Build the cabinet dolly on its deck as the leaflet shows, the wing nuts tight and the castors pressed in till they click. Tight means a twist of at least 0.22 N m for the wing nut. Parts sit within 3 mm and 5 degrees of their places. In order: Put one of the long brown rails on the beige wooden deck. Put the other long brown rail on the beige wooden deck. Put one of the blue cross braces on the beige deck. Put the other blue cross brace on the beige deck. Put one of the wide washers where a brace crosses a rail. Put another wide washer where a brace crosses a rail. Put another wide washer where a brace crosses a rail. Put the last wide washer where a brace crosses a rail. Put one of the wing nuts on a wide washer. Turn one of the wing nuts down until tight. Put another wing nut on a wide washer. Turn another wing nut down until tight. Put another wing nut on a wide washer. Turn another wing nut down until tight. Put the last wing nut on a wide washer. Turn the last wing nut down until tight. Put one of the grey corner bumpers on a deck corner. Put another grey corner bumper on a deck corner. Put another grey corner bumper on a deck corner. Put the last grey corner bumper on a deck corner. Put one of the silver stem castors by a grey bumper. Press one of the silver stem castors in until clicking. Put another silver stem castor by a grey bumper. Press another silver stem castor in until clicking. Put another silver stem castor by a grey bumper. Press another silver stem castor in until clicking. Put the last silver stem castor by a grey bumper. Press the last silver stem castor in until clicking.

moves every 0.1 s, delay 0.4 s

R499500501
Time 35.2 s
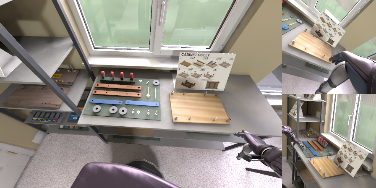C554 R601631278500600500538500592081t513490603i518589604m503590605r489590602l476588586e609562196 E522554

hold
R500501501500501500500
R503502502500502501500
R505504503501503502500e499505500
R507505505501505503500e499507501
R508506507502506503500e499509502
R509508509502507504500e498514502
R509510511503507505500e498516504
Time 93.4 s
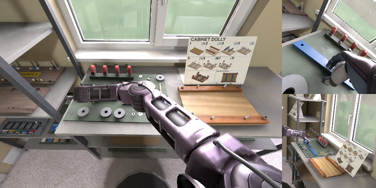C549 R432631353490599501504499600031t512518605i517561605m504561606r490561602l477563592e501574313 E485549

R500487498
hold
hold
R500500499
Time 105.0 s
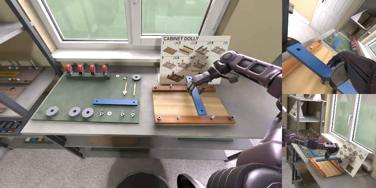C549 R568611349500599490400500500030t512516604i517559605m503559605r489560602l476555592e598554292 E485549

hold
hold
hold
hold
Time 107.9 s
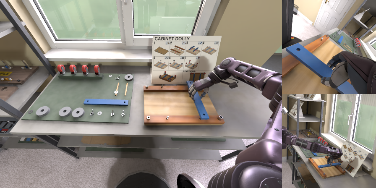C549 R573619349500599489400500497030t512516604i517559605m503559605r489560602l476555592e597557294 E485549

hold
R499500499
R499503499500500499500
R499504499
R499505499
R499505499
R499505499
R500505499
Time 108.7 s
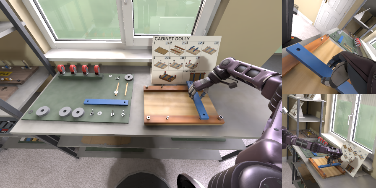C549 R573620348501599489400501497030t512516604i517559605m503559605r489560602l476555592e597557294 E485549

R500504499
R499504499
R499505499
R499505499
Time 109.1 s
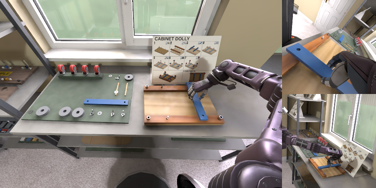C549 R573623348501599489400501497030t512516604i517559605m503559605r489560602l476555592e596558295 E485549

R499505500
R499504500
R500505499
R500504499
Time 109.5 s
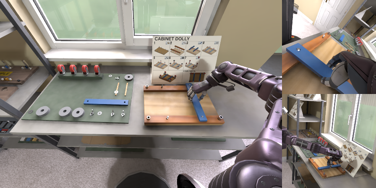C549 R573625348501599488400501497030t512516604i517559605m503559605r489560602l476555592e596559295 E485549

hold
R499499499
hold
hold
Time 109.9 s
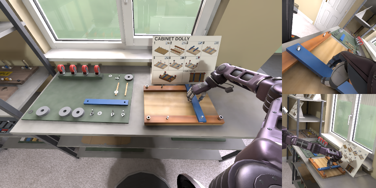C549 R573627349501599489400501497030t512516604i517559605m503559605r489560602l476555592e595560296 E485549

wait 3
Rt500515497i500492498m500495499r501498500
Rt500501500i500499500m500499500r500499500
Rt500498500i500502500m500502500r500502500l500502500
Rt500496500i500504500m500504500r500504500l500505500
Rt500493500i500509500m500509500r500507500l500512500
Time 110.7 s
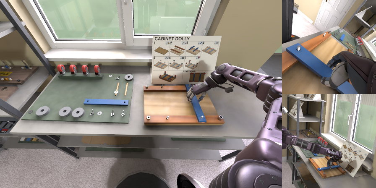C549 R573627348501599489400501497031t512516604i517559605m503559605r489560602l476555592e595560295 E485549

Rt500494500r500508500l500514500
Rt500497500
Rt500501500
Ri501500500
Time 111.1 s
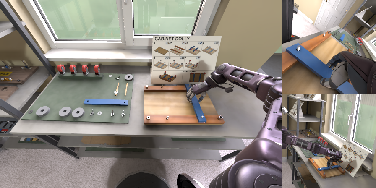C549 R573627348501599489400501497039t512512604i517564605m503564605r489563602l476560592e595560295 E485549

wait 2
R496488500500501500500
R490479500500503500500t500498500i500502500m500502500r500502500l500502500
R475480500500509500500
R458488501500516500500
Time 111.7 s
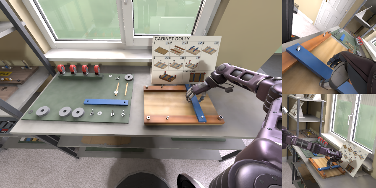C549 R573627348501599489400501497046t512510604i518569606m503569605r489569602l476571592e595560295 E485549

R445494502500521500500
R437496502500523500500
R432497502500525501500e496495506
R432498502501525501500e491491513
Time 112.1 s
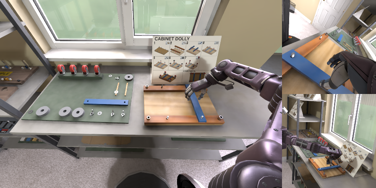C549 R566621349500599488400501506049t512509604i518570606m503571605r489571602l476573592e598557293 E485549

R433498501501525501500
R434497501501524501500
R436497501501524501500e474496528
R437498501501523500500
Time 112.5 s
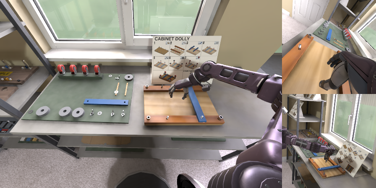C549 R541619350497599489408502539050t512508604i518571606m503571605r489571602l476573592e596555295 E485549

R436499502501524500500
R434498502501525500500
R432498502501525501500
R432498502501525501500
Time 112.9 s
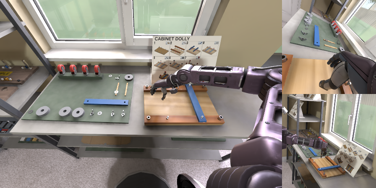C549 R515618351493599491426501567050t512508604i518571606m503571605r489571602l476573592e585553306 E485549

R432498502501526500500e427508525
R432498502501526500500e420501519
R438498501501523500500e425499510
R445498500501520500500e427492503
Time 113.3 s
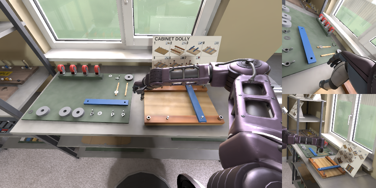C549 R488618352490599494453501588050t512508604i518571606m503571605r489571602l476573592e563557319 E485549

R457498500501516500500e441491498
R470498500501512500500e458496496
R484498499500507500500e477498497
R494500499e490500498
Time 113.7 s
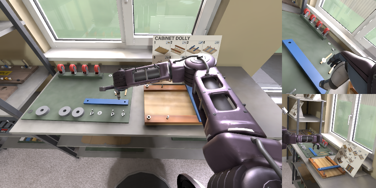C549 R462617353489599498486501599050t512508604i518571606m503571605r489571602l476573592e533556324 E485549

Re497500500
hold
hold
hold
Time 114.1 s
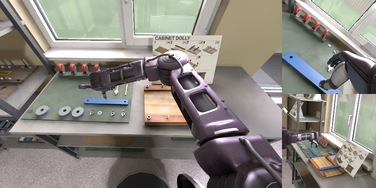C549 R451615354489599499501501600050t512508604i518571606m503571605r489571602l476573592e522553323 E485549

hold
hold
hold
hold
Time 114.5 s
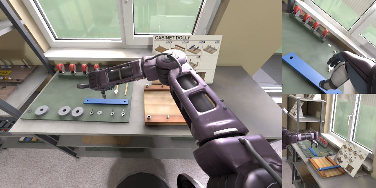C549 R451615354489599500500501600050t512508604i518571606m503571605r489571602l476573592e521553323 E485549

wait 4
R494508498501501500500
R489517497501503500500e485509496
R488525497500503500500
R490529497500502500500
R495527498
R498520499
R500515499
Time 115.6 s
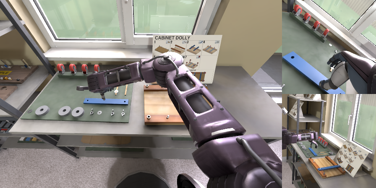C549 R448621353489599500503500600050t512508604i518571606m503571605r489571602l476573592e517558322 E485549

R500512499
hold
R500502499
Rm501500500
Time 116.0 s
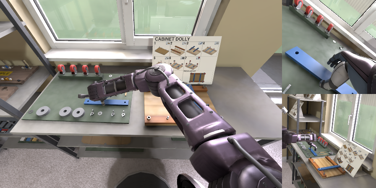C549 R446632353489599500504500600050t512508604i518571606m503571605r489571602l476573592e514565320 E485549

Rt500505500i500495500m501495500r500495500l500495500
Rm500495500
Rt500505500r500495500
Rt500504500i500495500m500495500r500495500l500496500
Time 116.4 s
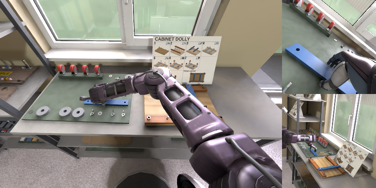C549 R446634353489599501504500600050t512508604i518571606m503571605r489571602l476573592e514566320 E485549

Rt500504500i500495500m500495500r500495500l500495500
Rt500504500i500494500r500495500
Rt500504500i500494500m500495500r500495500l500496500
Rt500499500i500499500m500495500r500495500l500495500
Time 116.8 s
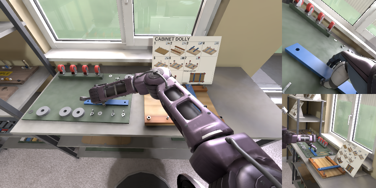C549 R447634353489599501504500600040t512513604i518565606m503567605r489565602l477567592e514566320 E485549

Rr501500500l500495500
Rm500496501l500495500
Rm500496501l500495500
Rm500495500l500494500
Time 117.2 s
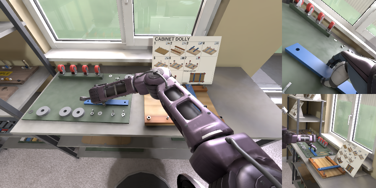C549 R447634353489599501504500600034t512515605i518561606m503562605r489560602l477561592e514566320 E485549

Rt500502500i500499500m500499500l500497500
Rt501512499i500494499m500497499r500499500l500501500
Rt502522495i499489497m500496498r500497499
Rt502528492i499486496m500493497r500496499
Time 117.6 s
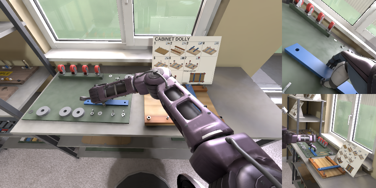C549 R447634353489599501504500600035t512513605i518561606m504560606r490561602l477555592e514566320 E485549

Rm500492497
Ri500485496m500490498l500498500
hold
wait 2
R501488499
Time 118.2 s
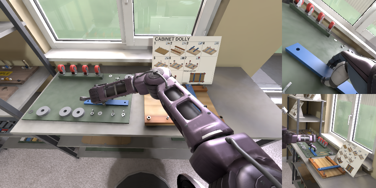C549 R447634353489599501504500600030t512517604i517560605m503560605r490560602l477556592e514566320 E485549

R504476498500498500500e510481505
R514472498500492500500e523476509
R525477498500485500500e539478510
R536483498500479500500e552482509
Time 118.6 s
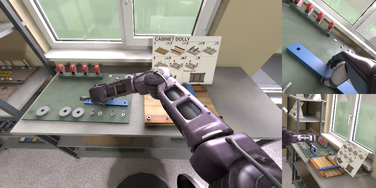C549 R447634353489599500504500600030t513516604i518559605m503559605r490560602l477555592e514566320 E485549

R541486498500476500500e557482506
R543489497499475499500
R544489496499475499500
R544489496500474500500
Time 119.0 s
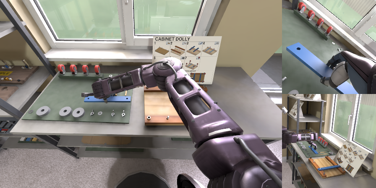C549 R454625353489599499489500599030t513516604i518559605m503559606r490560602l477554592e529557324 E485549

R544491496500474500500e551483488
R544492497499474500500t500526492i499485496l501499500
R544493496499474500500
R543494497500475500500e537489483
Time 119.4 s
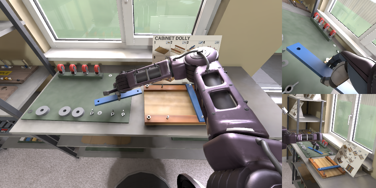C549 R472619351491599495455500590030t513516604i518559605m503559606r490560602l477554592e552550322 E485549

R542493498500476500500e536500482
R542493498500476500500e536514481
R543493497500475500500
R544493496499474500500
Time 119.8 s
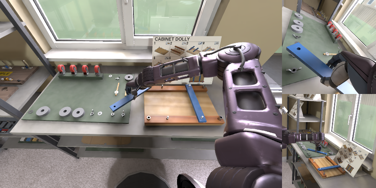C549 R490617350493599492426500567030t513516604i518559605m503559606r490560602l477554592e569544316 E485549

R543493496499474500500
R538494496500476500500
R534494497500479500500
R526495498500484500500t499526492m501491497l499500499
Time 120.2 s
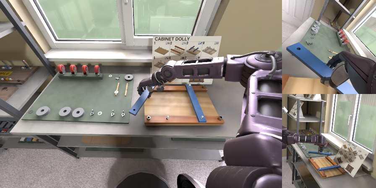C549 R508614349496599490408500538030t513516604i518559605m503559606r490560602l477554592e583550308 E485549

R517497498499489500500
R508498499
hold
hold
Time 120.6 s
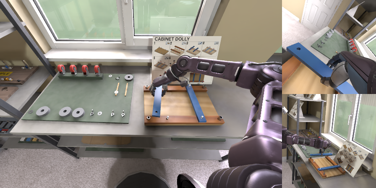C549 R523612348499599490400499507030t513516604i518559605m503559606r490560602l477554592e588553304 E485549

hold
hold
hold
hold
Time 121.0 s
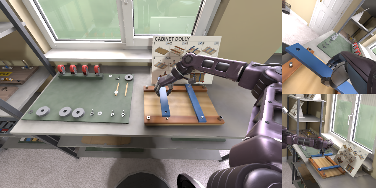C549 R527612348499599489400499500030t511516604i518559605m504559606r490560602l476555591e588554303 E485549

R507508501501499499500
R513516502
R512520502e501505499
R506517501t502526492l501499500
R501510500
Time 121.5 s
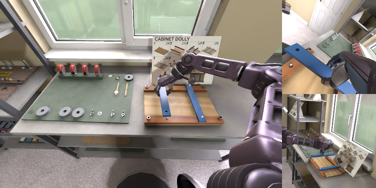C549 R528613348500599489400500500030t511516604i518559605m504559606r490560602l476554591e589554303 E485549

R500503499500500499500
R499499499
hold
hold
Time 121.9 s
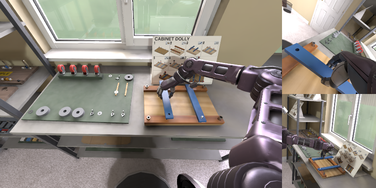C549 R531620349500599489400500500030t511516604i518559605m504559606r490560602l477554591e588556303 E485549

hold
hold
hold
R499499499
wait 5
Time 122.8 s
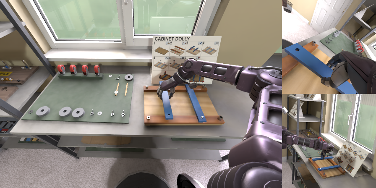C549 R531620349501599489400501500030t511516604i518559605m504559606r490560602l477554591e588556304 E485549

R499500499500500501500t503526492
R499502499
R500504499500501501500
R499505498
R499505498
R499505499
R499504500
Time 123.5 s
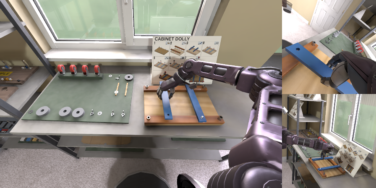C549 R531621349500599489400500500030t513516604i518559605m504559606r490560602l477554591e588557304 E485549

R499504499
R500505499
R500505499
R500505499
